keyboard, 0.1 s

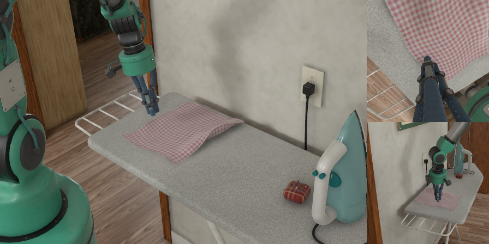R -146 911 1471, 18 98 -10, 85 -20 -48, 10. Camera 1845, -3 55 84, 100 6 0

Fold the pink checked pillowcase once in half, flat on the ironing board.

> a8 f4 s12 i1 j2 x3
